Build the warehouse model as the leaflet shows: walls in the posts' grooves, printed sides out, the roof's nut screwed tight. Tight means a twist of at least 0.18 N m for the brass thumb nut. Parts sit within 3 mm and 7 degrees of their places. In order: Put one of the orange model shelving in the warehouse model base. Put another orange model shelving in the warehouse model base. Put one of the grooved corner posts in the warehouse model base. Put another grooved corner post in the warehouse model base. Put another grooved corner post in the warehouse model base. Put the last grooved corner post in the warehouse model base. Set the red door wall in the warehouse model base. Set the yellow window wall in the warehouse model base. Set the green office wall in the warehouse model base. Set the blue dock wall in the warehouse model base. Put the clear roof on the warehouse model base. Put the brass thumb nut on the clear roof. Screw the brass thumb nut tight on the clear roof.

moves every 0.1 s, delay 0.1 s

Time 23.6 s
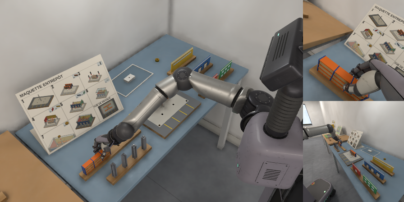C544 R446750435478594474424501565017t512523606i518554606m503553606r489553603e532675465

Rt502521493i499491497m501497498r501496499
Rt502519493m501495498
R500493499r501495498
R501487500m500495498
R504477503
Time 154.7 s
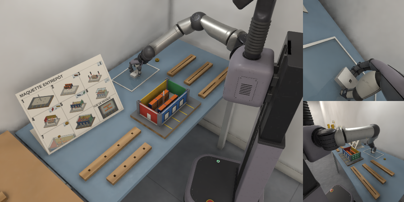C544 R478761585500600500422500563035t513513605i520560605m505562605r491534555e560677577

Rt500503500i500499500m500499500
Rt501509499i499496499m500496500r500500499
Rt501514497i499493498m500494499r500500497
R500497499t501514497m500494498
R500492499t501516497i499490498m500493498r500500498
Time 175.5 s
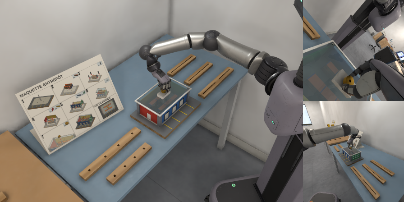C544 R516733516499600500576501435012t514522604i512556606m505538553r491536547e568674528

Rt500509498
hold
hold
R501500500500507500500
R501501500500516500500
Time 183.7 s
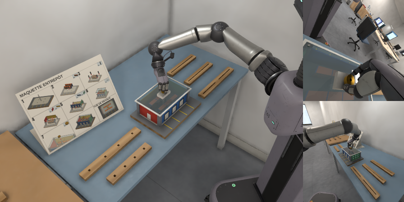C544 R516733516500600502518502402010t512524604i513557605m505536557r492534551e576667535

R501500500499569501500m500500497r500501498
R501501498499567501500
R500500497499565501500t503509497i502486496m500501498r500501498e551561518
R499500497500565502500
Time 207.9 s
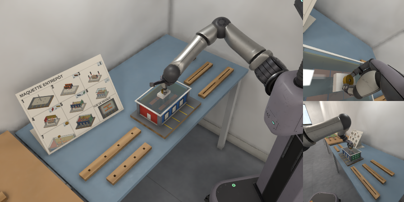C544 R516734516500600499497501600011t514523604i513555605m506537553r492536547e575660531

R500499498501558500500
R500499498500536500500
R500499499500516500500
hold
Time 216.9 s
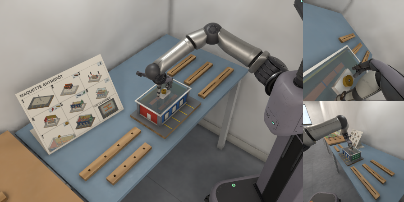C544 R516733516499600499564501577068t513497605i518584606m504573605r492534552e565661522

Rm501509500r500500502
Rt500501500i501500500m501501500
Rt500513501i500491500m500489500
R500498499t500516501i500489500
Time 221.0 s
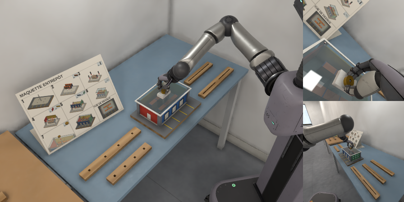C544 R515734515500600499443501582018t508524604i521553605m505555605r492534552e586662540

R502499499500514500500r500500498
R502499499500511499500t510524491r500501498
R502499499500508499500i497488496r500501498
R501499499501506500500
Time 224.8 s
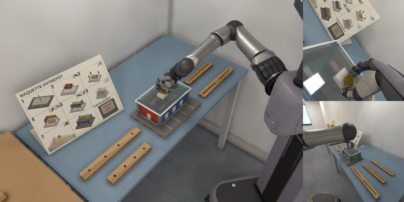C544 R516734515500600499418501557033t513516604i520562606m505562605r492533555e595672546

R499499499501503500500t500504500i500494500m500495500
Rt500504500i500494500m500495500
R500499500500503500500t500504500i500494500m500495500
R500499500500503500500t500504500i500499500m500494500
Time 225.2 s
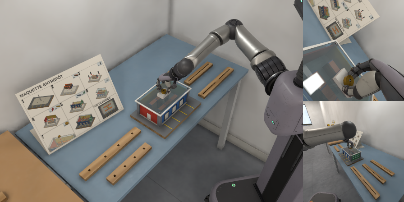C544 R516734515500600500420500559022t513521605i520555606m505556606r492534555e594670546

R501498500500503500500t500505500m500499500
R501498499500507500500t500501499i500497499m500499499
R501499499500514500500t501511497i499491498m500494497r500500499
R500499499500521500500t502522492i498486496m499488495r500500497
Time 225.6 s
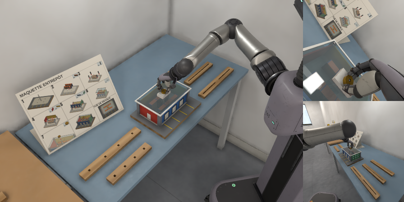C544 R516734516500600499425500566018t513523604i520553606m506554605r492534555e592668544

R500499498500524500500t503529488i497483494m499485493
R501499498500524500500t503526490i497486495m499487494r500500498
R501499499500522500500t504520493i498489496m499489495r500500498
R502499499500519500500t506523492i498488496m499487495r500500498
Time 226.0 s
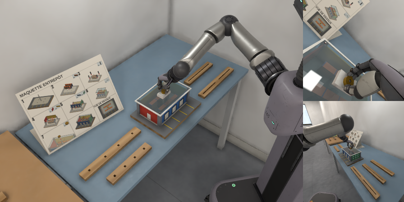C544 R515734516500600499442500582017t509524604i520552606m505554605r492534552e586662540

R502498499500518500500t508526490i497486495m500485494r500500498
R502499499500517500500t509529488i497485494m500484493r500500498
R502499499500517500500t510528488m499483492r500500498
R502499499500515499500t511528488i496485494r500501498
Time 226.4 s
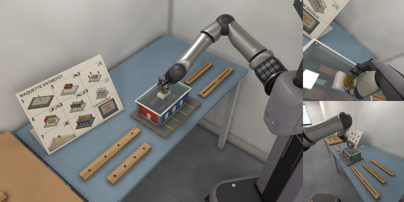C544 R515734516500600500460500592016t507524604i522551605m506555606r492534550e581659536

R502499499500512499500t513528489
R502498499500509499500e494502496
R503498500500507500500
R502499499500498500500t515528488r500501499e502501502
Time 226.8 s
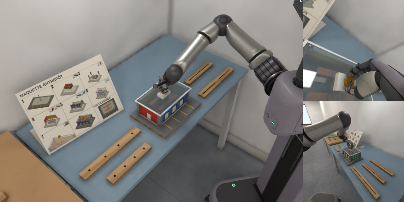C544 R515734515500600500472500596016t506525604i521551606m504555606r492535548e578658533

Re503499502
R502499499500496500500
hold
Rt515528488i497484494r500501499
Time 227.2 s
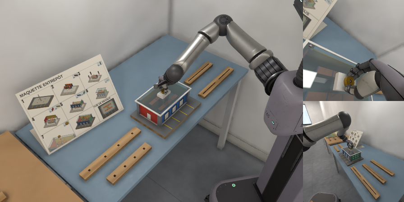C544 R515734515500600500469500595016t508524604i520551606m503555606r492536547e578658533

Rt508515496i498492498m501491497
R501498500t499500500i499500500m500499500r500499500
R501497500t499499500i499501500m500501500r500499501
Rt500498500i500503500m499502500
R501496500t501497499i500503499m499503499
R501494499t502493500i500509499m500507499r500499502
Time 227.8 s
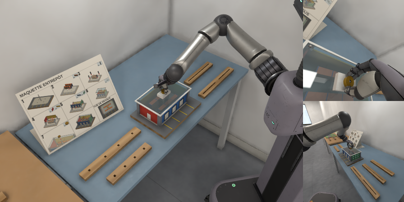C544 R515733516500600500470500595021t507522604i521554606m504557606r492535547e579658534

R500486499t504486500i500518499m501514499r500499504
R500474499t504483501i499520500m502517500r500499505
R504461496500495500500t503488500i499513500m501512500r500499505
R512452490500487500500t502494500i499505500r500500504
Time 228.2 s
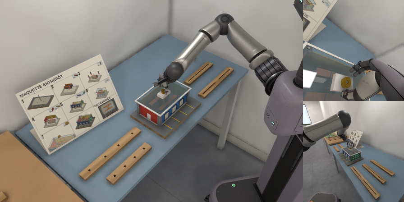C544 R515730516500600500470500595049t510509604i521571605m504570605r492534551e580657534

R520452484500478500500m501501500
R525460479500472500500e534514525
R526471478500470500500e530528525
R523478479501472500500e523535522
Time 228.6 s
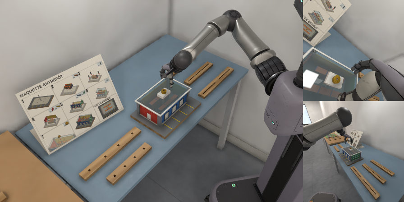C544 R520715511500600499451501587060t512503604i520576605m505576605r492534555e589656539

R519483482501476500500e517533516
R515486485500482500500e512527511
R511491490500488500500
R507495494
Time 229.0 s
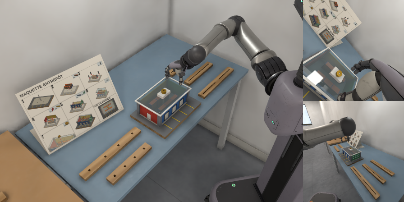C544 R527708505500600500428500569060t512503604i520576605m505575606r492534555e596667546

R503498497
hold
hold
hold
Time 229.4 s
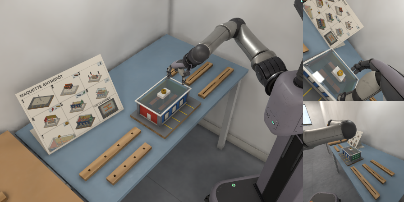C544 R529707504500600500424500565060t512503604i520576605m505575606r492534555e597669546

hold
hold
hold
hold
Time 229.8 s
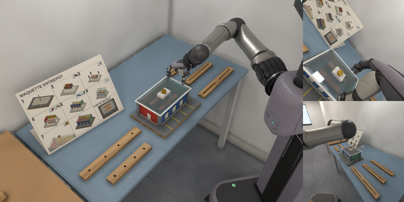C544 R529707504500600500424500565060t512503604i520576605m505575606r492534555e597669546

hold
hold
hold
hold
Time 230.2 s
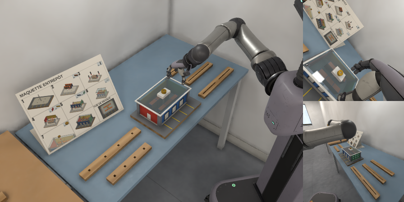C544 R529707504500600500424500565060t512503604i520576605m505575606r492534555e597669546

done
